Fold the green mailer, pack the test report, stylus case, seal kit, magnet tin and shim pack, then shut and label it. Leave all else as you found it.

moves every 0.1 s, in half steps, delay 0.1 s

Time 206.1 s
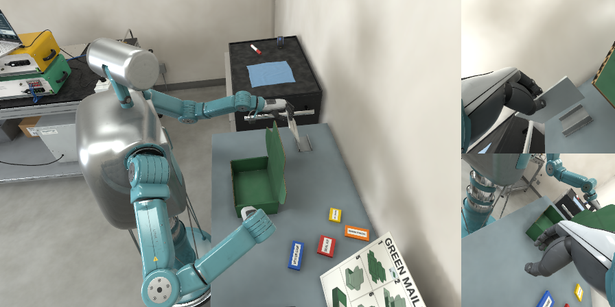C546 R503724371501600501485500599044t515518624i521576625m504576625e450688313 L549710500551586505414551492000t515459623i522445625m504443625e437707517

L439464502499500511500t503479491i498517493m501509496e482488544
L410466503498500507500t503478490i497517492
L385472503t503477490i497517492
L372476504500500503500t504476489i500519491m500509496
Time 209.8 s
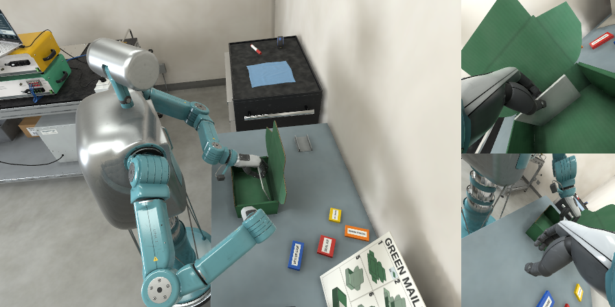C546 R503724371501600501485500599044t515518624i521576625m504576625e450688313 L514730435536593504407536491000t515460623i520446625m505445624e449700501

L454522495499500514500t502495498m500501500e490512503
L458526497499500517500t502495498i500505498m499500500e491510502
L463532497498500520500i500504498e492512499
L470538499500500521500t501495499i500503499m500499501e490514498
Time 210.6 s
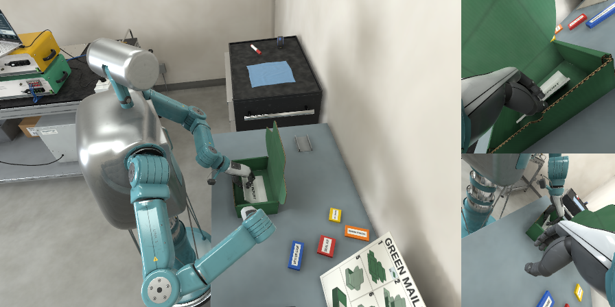C546 R503724371501600501485500599044t515518624i521576625m504576625e450689313 L499743433510599501401510490006t516465625i521445625m504444625e445705501

L506512500498500510500
L501506502
hold
Lt500493498i500501500
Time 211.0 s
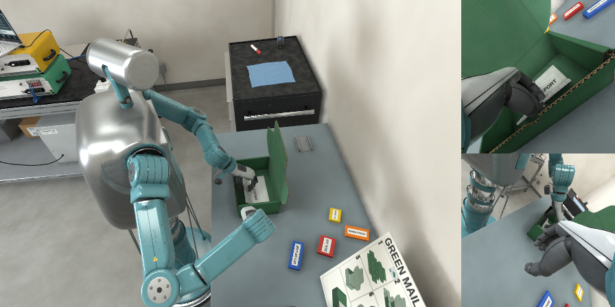C546 R503724371501600501485500599044t515518624i521576625m504576625e450689313 L500746433500600500400500490009t516468625i521445624m504443625e446704499

L498506501501500502500t500498500m500501500
L493504501t500501500i500499500m500499500
L490502501i500498500m500498500
L490502501t500498499i500498500m500498500
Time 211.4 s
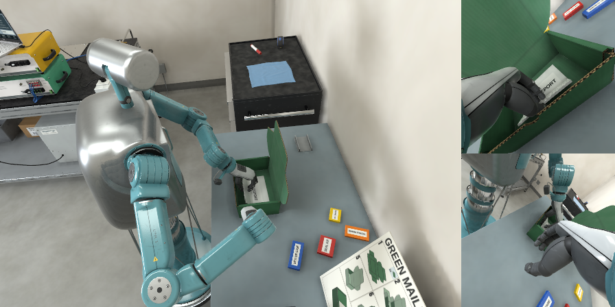C546 R503724371501600501485500599044t515518624i521576625m504576625e450689313 L500746433500600500400500490015t516473626i521444625m504441625e445705499

Lt500497499i500499500m500499500
Lt500499499i500495500m500496500
Lt500502499i500493500m500495500
Lt500502499
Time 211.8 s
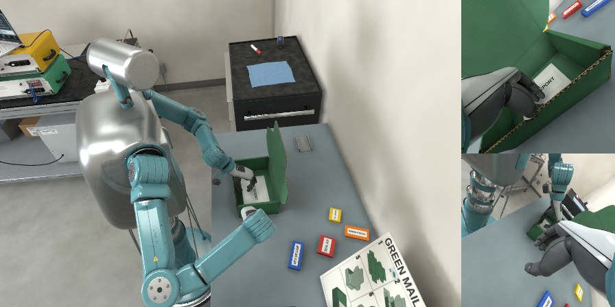C546 R503724371501600501485500599044t515518624i521576625m504576625e450689313 L499747433499600501400499490020t516473625i521439625m504437625e445705499

L500498500t500500499i500496501
Lt499500499
Li500499500
L500500500t500499500
Re501474489
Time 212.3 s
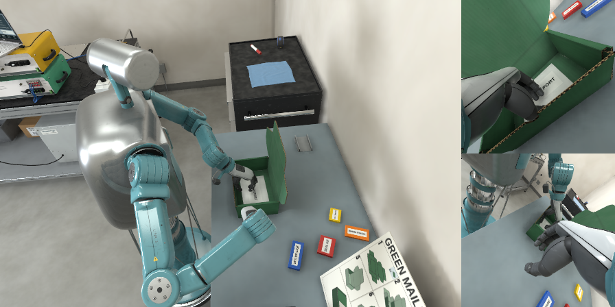C546 R503724371501600501485500599044t515518624i521576625m504576625e450689313 L499747433500600500400500490025t515473624i521434626m504434625e445705499

Re502446477
Re503438476
Re504442480
Re505446485
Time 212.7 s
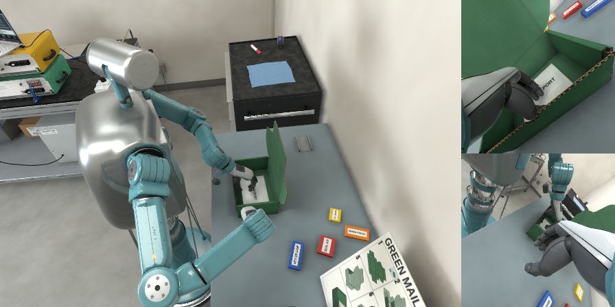C546 R503724371501600500485500599044t515518624i521576625m504576625e451677309 L499747433500600500400500490024t515473624i521434625m504434625e445705499

Re511452491
Re509454492
Re509460495
Re507464496
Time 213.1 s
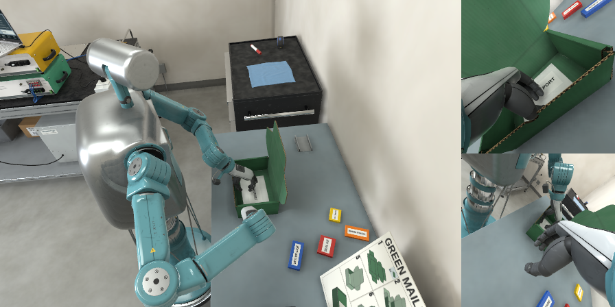C546 R503724371501600500485500599044t515518624i521576625m504576625e452669307 L499747433500600500400500490024t515472624i521434625m504434625e445705499

Re505470496
Re509468498
Re509470498
Re507474499
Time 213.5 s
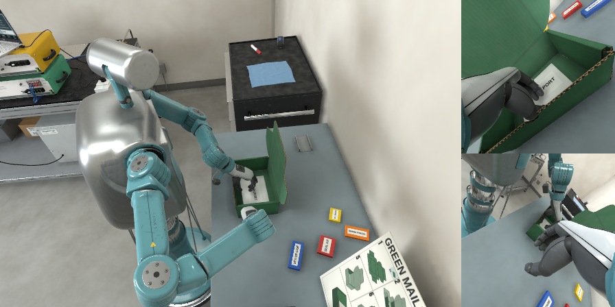C546 R503724371501600501485500599044t515518624i521576625m504576625e454662306 L499747433500600500400500490024t515472624i521434625m504434625e445705499

Re506476500 Le497498500
Re507474502 Le497502500
Re507476502 Le500506500
Re504478502
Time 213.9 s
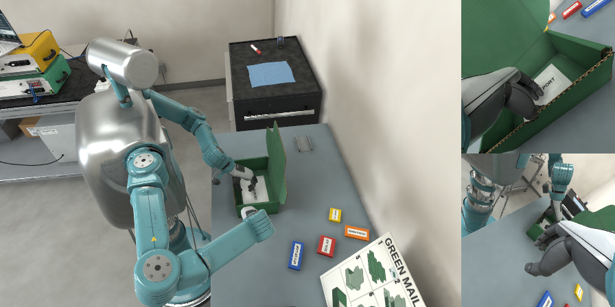C546 R503724371501600501485500599044t515518624i521576625m504576625e455657307 L498747433500600500400500490024t515472624i521434625m504434625e445705499

Re504478502
Re504478502
Re510478505
Re510478505
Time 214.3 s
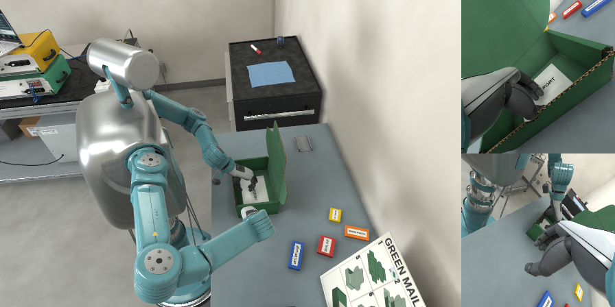C546 R503724371501600501485500599044t515518624i521576625m504576625e457652307 L499747433500600501400500490024t515472624i521434625m504434625e445705499

Re510478505
Re505478503
Re507476505
Re508476506
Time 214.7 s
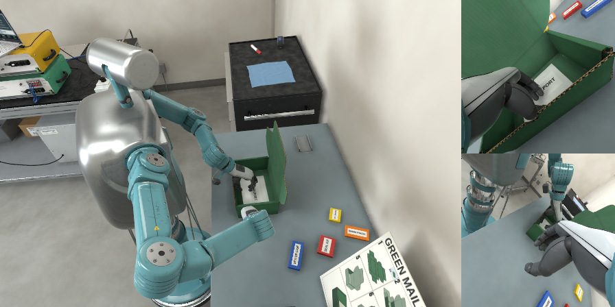C546 R503724371501600501485500599044t515518624i521576625m504576625e459647308 L499747433500600500400500490024t515472624i521434625m504434625e445705499

Re508472506
Re509472508
Re511470509
Re512472511
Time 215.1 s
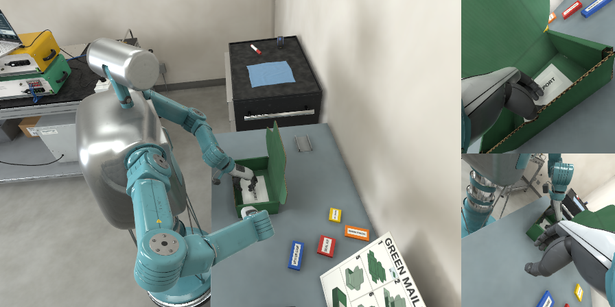C546 R503724371501600500485500599044t515518624i521576625m504576625e461642310 L499747433500600501400500490024t515472624i521434625m504434625e445705499

R509502498500512500500t500494500i500506500m500506500e509474511 L500492500e507490505
R522506495500534500500t500492500i500508500m500508500 L499482498e514482507
R530510493500550500500 L499468498e519472507
R535510491500554500500 L499456498e521470506
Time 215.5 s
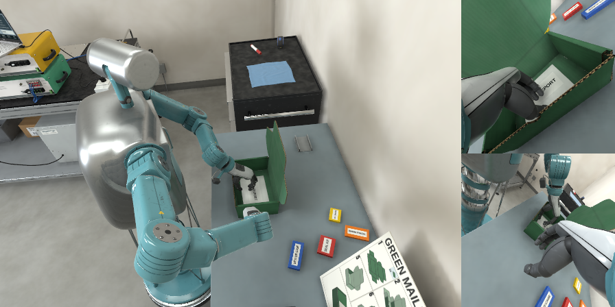C546 R505724370501600500496500600053t515513624i521581625m504581625e462637312 L498745433500600500400500490024t515472624i521434625m504434625e446703500

R536510490500554500500 L500440500e528456508
R538510492502554499500 L501422502e542432512
R535510491502554499500 L501424502e542426512
R533510493500554500500 L500450503e528446508
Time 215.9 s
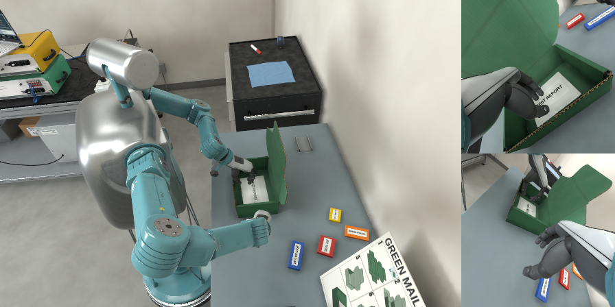C546 R513727368500600501540499592059t515510624i521584625m504584625e463632313 L498730433500600500400500490024t515472624i521434625m504434625e455690502

R533510493499556498500 L498474504e512468508
R533510493499556498500 L496488508500502500500e506480510
R533508493500554500500 L495496515e503486519
R535510491500554500500 L491500521500502500500
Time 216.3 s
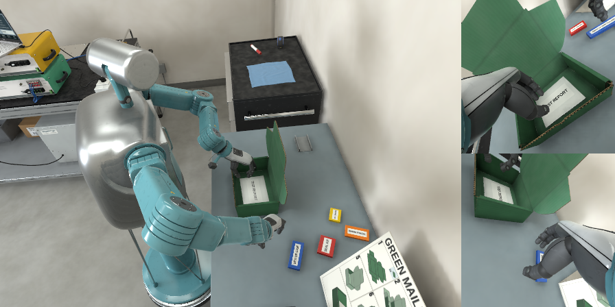C546 R519729366501600500569500572059t515510624i521584625m504584625e471624321 L498725434500600501400500491024t515472624i521434625m504434625e456685504

R536510490499554498500 L488498523500504500500
R536510490499554498500 L486498530500506500500
R536508493502554499500 L484498537500506500500
R535508494502554499500e536502540 L482498544500506500500
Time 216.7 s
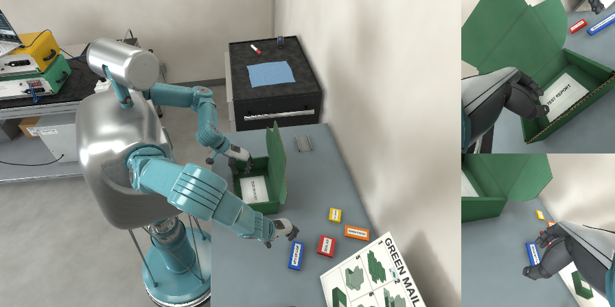C546 R527731365500600500592500539059t515510624i521584625m504584625e482619333 L496725439500600501400500493024t515472624i521434625m504434625e455685510

R535508494499554498500e532508531 L479498549501506502500
R536510493497556500500e529514525 L477498556501508502500
R535510491500554500500e527516522 L477498562498508501500
R530508493500550500500e522520513 L475500566498510501500
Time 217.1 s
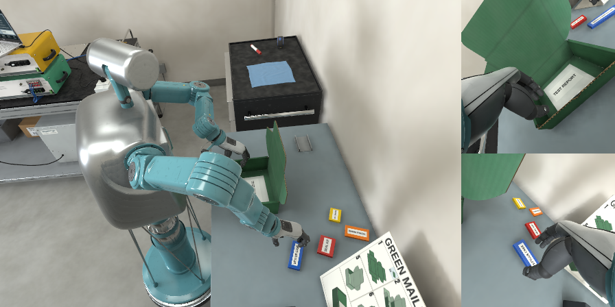C546 R534733364501600499600499500059t515510624i521584625m504584625e489620340 L491724449500600501400500498024t515472624i521434625m504434625e451684521

R525506495500538500500e514518504 L470500570500510500500e449502572
R513504497500524500500e507516496 L467500575501510502500
R506502498e500508494 L465500582501512502500
L463498589500512500500
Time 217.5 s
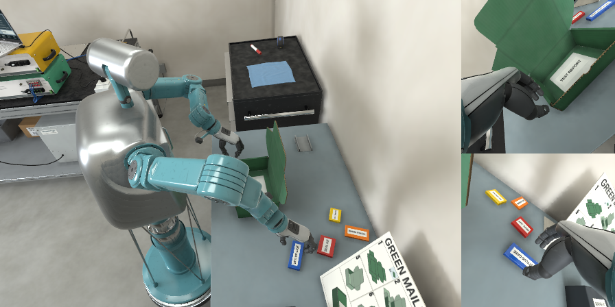C546 R539734363500600499596500472059t515510624i521584625m504584625e493624342 L485724464500600500400500506024t515472624i521434625m504434625e440684537

R500500500500500500500 L461498593500514500500
L459496597500514500500
L458498602501514502500
L454500607501514502500
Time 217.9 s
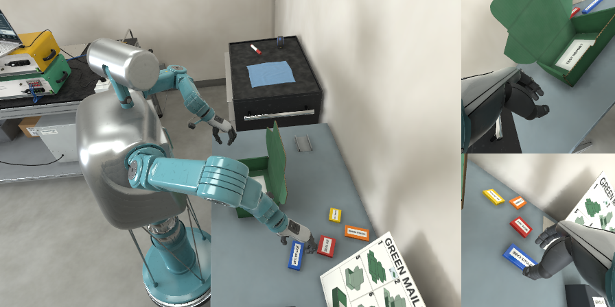C546 R539734363500600500596500471059t515510624i521584625m504584625e493624342 L477723484501600500401501516024t515472624i521434625m504434625e420679555

L451502612498516501500e357440548
L448502618498516501500e353438531
L447502623500516500500
L447502623501518502500
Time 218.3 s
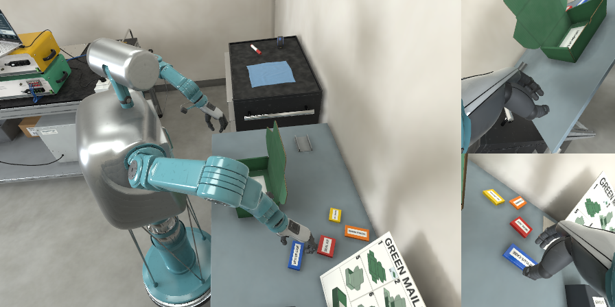C546 R539734363500600500596500471059t515510624i521584625m504584625e493624342 L467724507500600500404500527024t515472624i521434625m504434625e391668565

L459500597500514500500
L480500548
hold
hold
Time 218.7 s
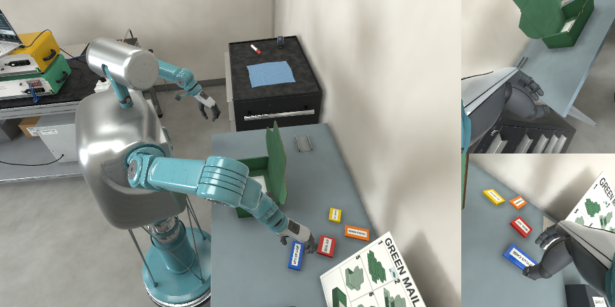C546 R539734363500600500596500471059t515510624i521584625m504584625e493624342 L458724526501600500407501536024t515472624i521434625m504434625e371661564

L500500500
R501516502
R505546503
R507562502500498500500
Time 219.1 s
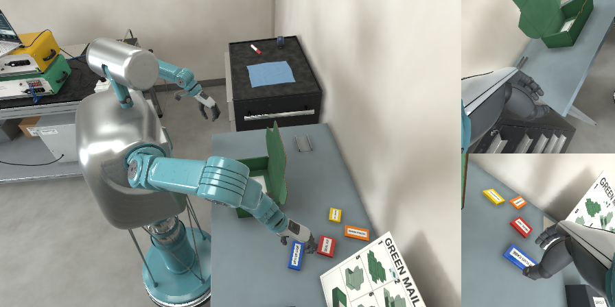C546 R540737363500600499596500471059t515510624i521584625m504584625e495628341 L458724526500600500407500536024t515472624i521434625m504434625e371661564

R504558499
R502544499e514538501
R500530500 L500500500
R500516503
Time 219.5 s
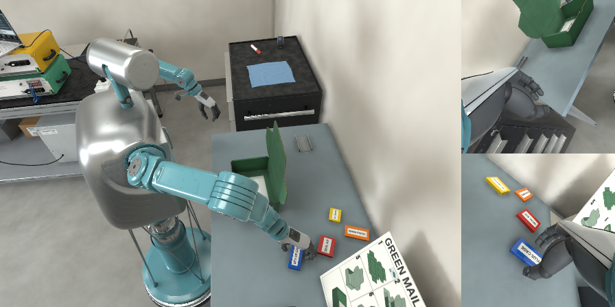C546 R540747363500600499596500472059t515510624i521584625m504584625e498636341 L458724526500600500407500536024t515472624i521434625m504434625e372661564

hold
hold
R500500500
hold
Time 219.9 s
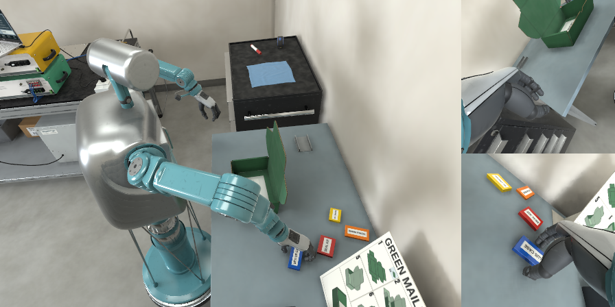C546 R540749363500600499596500472059t515510624i521584625m504584625e498638341 L458724526500600500407500536024t515472624i521434625m504434625e372661564

Rt500506500i500494500m500495500
hold
Ri500495500m500495500
Rt500504500i500495500m500495500
Rt500504500i500495500m500495500
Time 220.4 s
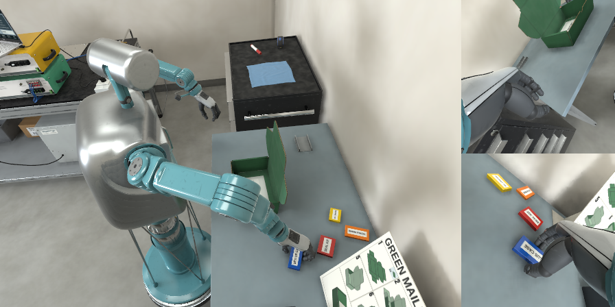C546 R540749363500600499596500472048t515515624i521578625m504579625e498638341 L458724526500600500407500536024t515472624i521434625m504434625e372661564

Rt500504500i500496500m500495500
Rt500504500i500496500m500495500
Rt500504500i500496500m500495500
Rt500501500i500496500m500495500
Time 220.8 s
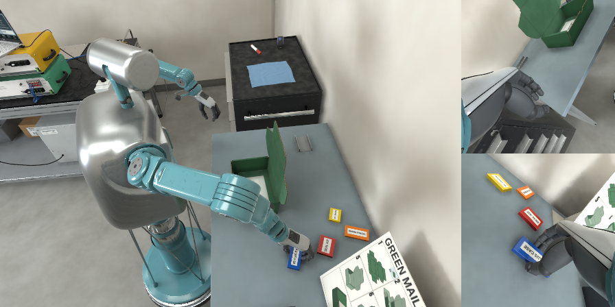C546 R540749363500600499596500472038t515519624i521573625m504572625e498638341 L458724526500600500407500536024t515472624i521434625m504434625e372661564

Rt500503500i500499500m500499500
Rt501510498i500496499m500499499
Rt501516497i500493499m500497499
Rt501516496i500492498m500496498
Rt501516497i500490498m500493498
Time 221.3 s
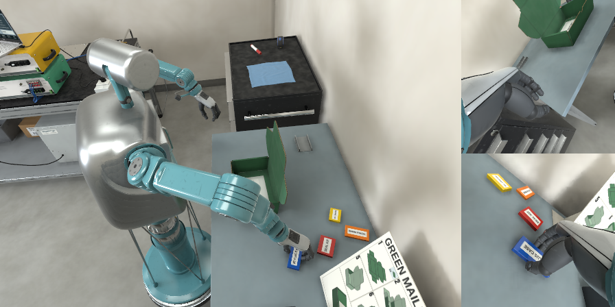C546 R540749363500600499596500472036t515521624i521572625m504572625e498638341 L458724526500600500407500536024t515472624i521434625m504434625e372661564

Ri499489498
hold
hold
R500472500
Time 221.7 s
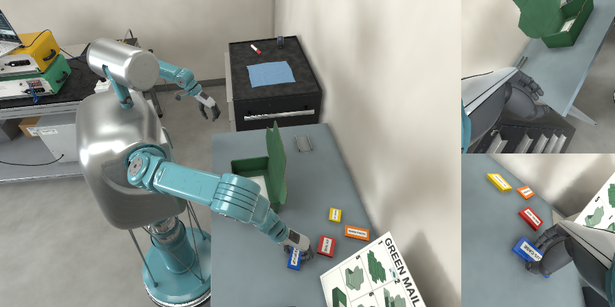C546 R540749363500600499596500472035t515521624i521571625m504571625e498638341 L458724526500600500407500536024t515472624i521434625m504434625e372661564

R501440502
R503402503e468412509
R498386504e454402505
R487416506500492500500e454434489
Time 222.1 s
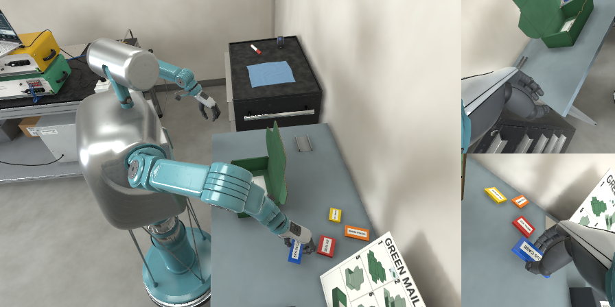C546 R541734363501600500596499472035t515521624i520571625m504571625e494628341 L458724526500600500407500536024t515472624i521434625m504434625e372661564

R472466508500482500500e466474476
R452496515498466501500e470494468
R434500524498452501500
R418500533500440500500
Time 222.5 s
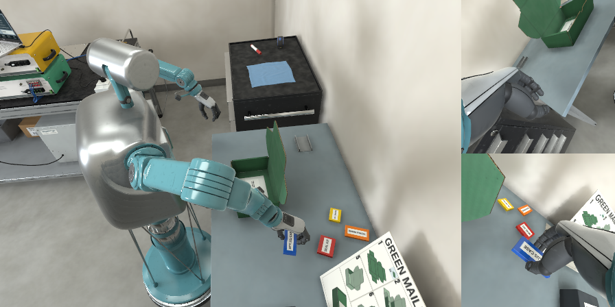C546 R533727366501600499599499490035t515521624i520571625m504571625e486619337 L459724526500600500407500536024t515472624i521434625m504434625e372661564

R416498537500434500500
R427498538501432502500
R441498539501436502500e477496485
R455498543501440502500
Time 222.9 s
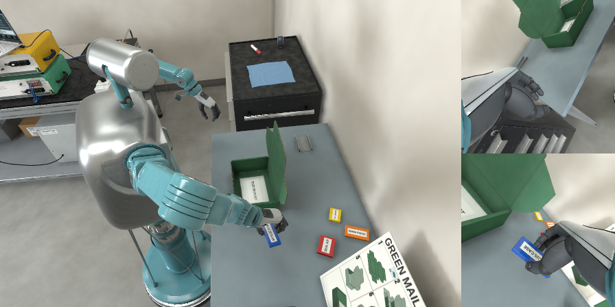C546 R516726375501600500591499542035t515521624i520571625m504571625e476619327 L458724526500600500407500536024t515472624i521434625m504434625e372661564

R465498545498444501500
R472496550498446501500
R477496556501448502500
R479494562501448502500
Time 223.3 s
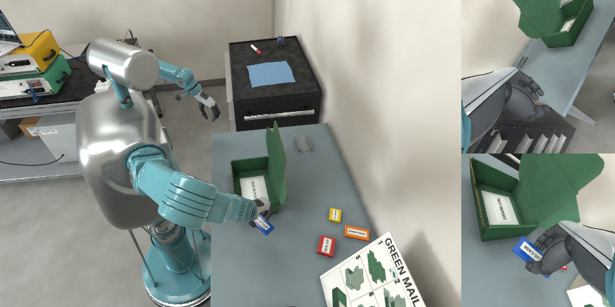C546 R510726383501600499571500571035t515521624i520571625m504571625e477619328 L458724526500600500407500536024t515472624i521434625m504434625e372661564

R480494567500448500500t500516497i500490498m501495499
R484496571500448500500
R488496576501446502500
R494494579501446502500
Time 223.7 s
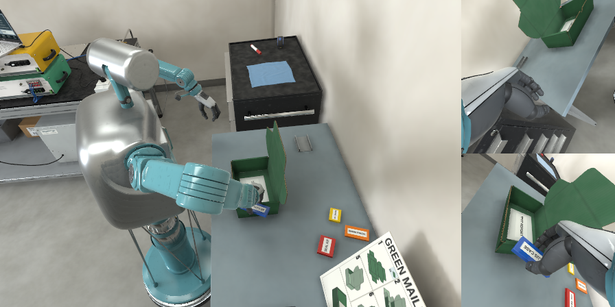C546 R507725398501600499538500592035t515521624i521571625m504571625e484619334 L458724526500600500407500536024t515472624i521434625m504434625e372661564

R497494584503448500500
R501494588502448499500
R504496585502450499500
R503512556501468502500
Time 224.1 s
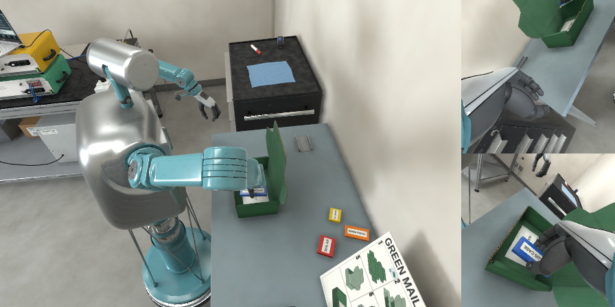C546 R507724418501600500496500600035t514521624i521571625m505571625e496621351 L458724526500600500407500536024t515472624i521434625m504434625e372661564

R500532518
R499552498
R502566499
R503578500
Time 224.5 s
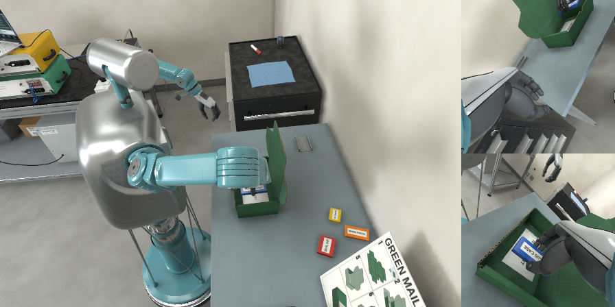C546 R506732421500600500491500600035t514521624i521571625m505571625e500627354 L458724526500600500407500536024t515472624i521434625m504434625e372661564

R502580499
R500562497
R499536498
R500516500
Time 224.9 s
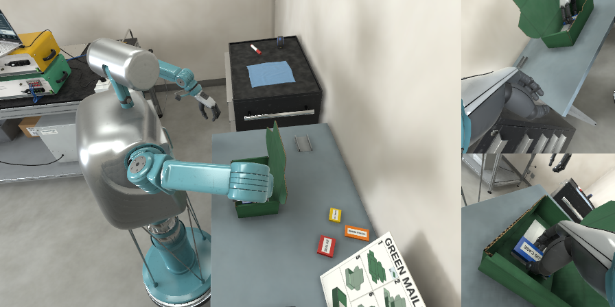C546 R507746420500600500491500600035t514521624i521571625m505571625e505641354 L458724526500600500407500536024t515472624i521434625m504434625e372661564

R500504500
Rt502516496m500494498
hold
Rt502512498i500493498m500495499
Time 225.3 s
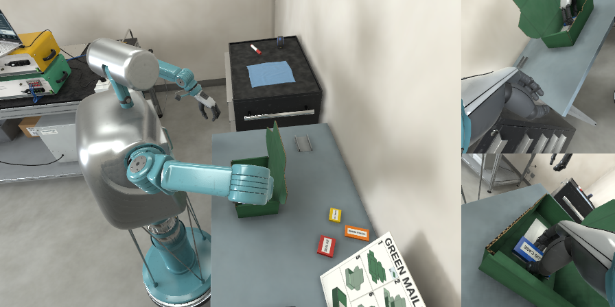C546 R507747421500600500491500600035t514521624i521571625m504571625e506643354 L458724526500600500407500536024t515472624i521434625m504434625e372661564

Rt500504500i500497500m500499500
Rt499500500i500501500m500501500
Rt499499500i500501500m500502500
Rt500499500i500502500m500502500
Rt500498500i500502500m500502500
Rt500495500i500506500m500505500
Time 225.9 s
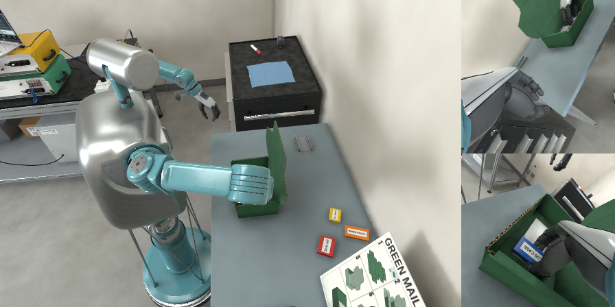C546 R507747420500600500491500600040t514519625i521573626m504574625e506643354 L458724526500600500407500536024t515472624i521434625m504434625e372661564

Rm500505500
hold
Rt501499500
Rt501500500
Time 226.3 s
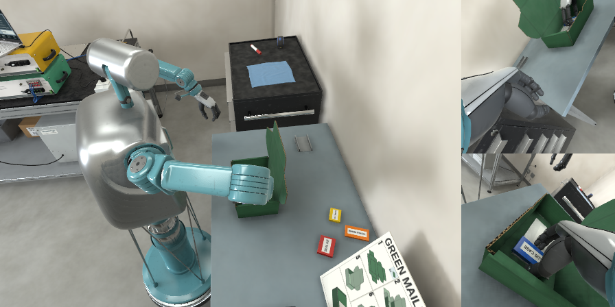C546 R507747420500600500491500600050t515514625i521579626m504579626e506643354 L458724526500600500407500536024t515472624i521434625m504434625e372661564

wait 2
R498498501
R498494501
R498478501
R500456503
R500424503
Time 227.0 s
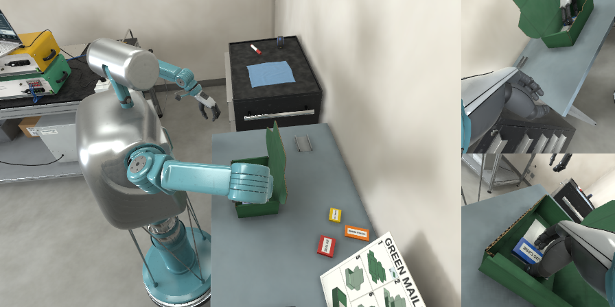C546 R506745421500600500491500600049t515514625i521579626m504579626e505641354 L458724526500600500407500536024t515472624i521434625m504434625e372661564

R500404503
R500420497500502500500
R500452484500506500500
R502480453500516500500
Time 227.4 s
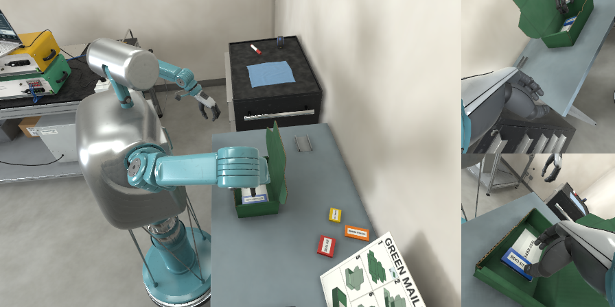C546 R506728421501600501492499600049t515514625i521579626m504579626e500626353 L458724526500600500407500536024t515472624i521434625m504434625e372661564

R506494421500528500500
R509502390500538500500
R512504372498546501500
R514502365498550501500
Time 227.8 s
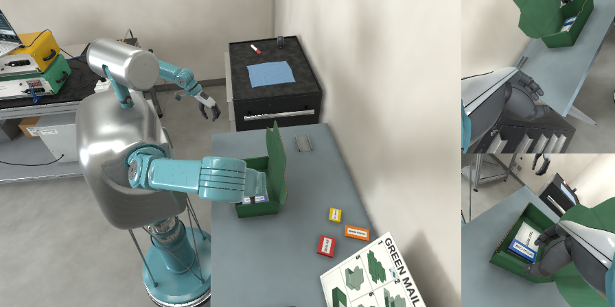C546 R508726406501600501510499599049t515514625i521579626m504579626e491623340 L458724526500600500407500536024t515472624i521434625m504434625e372661564

R516500368497550500500
R521502383497542500500
R529504402497534500500e444506459
R541504437497522500500
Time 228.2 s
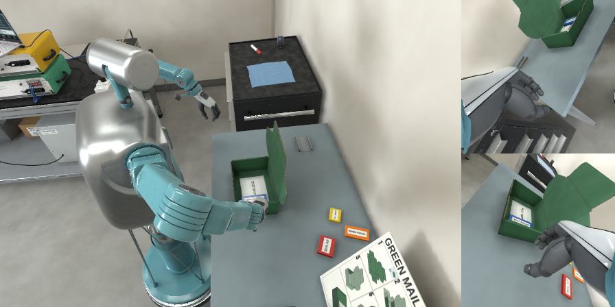C546 R511726377501600501546499589049t515514625i521579626m504579626e470624320 L458724526500600500407500536024t515472624i521434625m504434625e372661564

R552502466497510500500
R576500485498504501500
R601500493
R617500495
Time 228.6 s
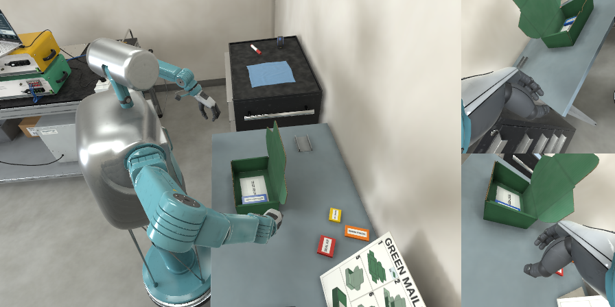C546 R525726370500600500552499585049t515514625i521579626m504579626e476627322 L458724526500600500407500536024t515472624i521434625m504434625e372661564

R622502499
R613500501
R595498503
R568496503
